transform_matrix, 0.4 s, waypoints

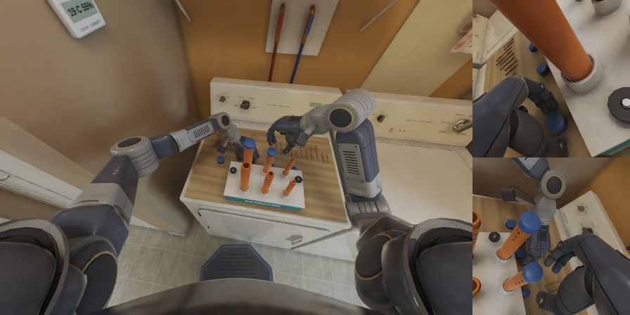R 442 -144 1151, 0 0 -100, 77 63 0, 37, tips 15 21 124, 24 74 126, 6 72 125, -10 42 57, -22 41 51. L 527 -47 942, 0 0 -100, 17 99 0, 42, tips 15 -18 124, 24 -75 125, 6 -75 125, -10 -40 66, -21 -39 59. Base. Head 0 55. Camera 107 0 1564, 57 0 -82, 0 -100 0
right matrix: -0.635 0.773 -0.002 0.442 0.773 0.635 -0.003 -0.144 -0.002 -0.003 -1.000 1.151; gripper: 0.037; thumb: 0.015 0.021 0.124; index: 0.024 0.074 0.126; middle: 0.006 0.072 0.125; ring: -0.010 0.042 0.057; little: -0.022 0.041 0.051
left matrix: -0.986 0.168 -0.001 0.527 0.168 0.986 -0.003 -0.047 0.000 -0.003 -1.000 0.942; gripper: 0.042; thumb: 0.015 -0.018 0.124; index: 0.024 -0.075 0.125; middle: 0.006 -0.075 0.125; ring: -0.010 -0.040 0.066; little: -0.021 -0.039 0.059
base: 0.000 0.000 0.000
head: 0.000 0.959

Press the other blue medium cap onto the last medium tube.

right matrix: -0.857 0.516 -0.003 0.472 0.516 0.857 -0.002 -0.237 0.002 -0.004 -1.000 1.099; gripper: 0.036; thumb: 0.015 0.022 0.124; index: 0.023 0.072 0.126; ring: -0.010 0.040 0.066; little: -0.021 0.040 0.058
left matrix: -0.986 0.168 0.001 0.528 0.168 0.986 -0.003 -0.047 -0.001 -0.002 -1.000 0.940; gripper: 0.031; thumb: 0.015 -0.025 0.124; index: 0.023 -0.070 0.125; middle: 0.006 -0.071 0.125; ring: -0.010 -0.040 0.065; little: -0.022 -0.039 0.059
head: -0.002 0.959
